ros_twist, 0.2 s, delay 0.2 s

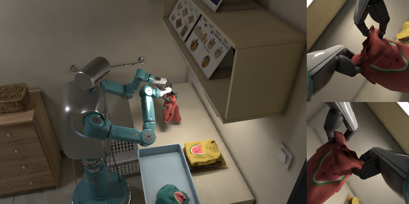R 583 -2 287, 50 0 -87, 82 34 47, 2, tips 16 42 122, 21 58 124, 4 59 124. L 584 121 278, 49 0 -87, -83 31 -46, 1, tips 16 -42 123, 21 -58 125, 4 -58 125. Base. Camera 201 -1434 1378, 14 79 -60, 98 -20 -3

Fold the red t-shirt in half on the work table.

right_twist: {linear: {x: 0.071, y: -0.002, z: -0.003}, angular: {x: 0.00, y: 0.00, z: 0.00}}
right_gripper: {position: 0.000}
right_thumb: {thumb_x: 0.000, thumb_y: 0.000, thumb_z: 0.000}
right_index: {index_x: 0.000, index_y: 0.000, index_z: 0.000}
right_middle: {middle_x: 0.000, middle_y: 0.000, middle_z: 0.000}
left_twist: {linear: {x: 0.066, y: 0.003, z: 0.000}, angular: {x: -0.02, y: -0.03, z: 0.04}}
left_gripper: {position: 0.000}
left_thumb: {thumb_x: 0.000, thumb_y: 0.000, thumb_z: 0.000}
left_index: {index_x: 0.000, index_y: 0.000, index_z: 0.000}
left_middle: {middle_x: 0.000, middle_y: 0.000, middle_z: 0.000}
cmd_vel: {linear: {x: -0.068, y: -0.005}, angular: {z: 0.00}}
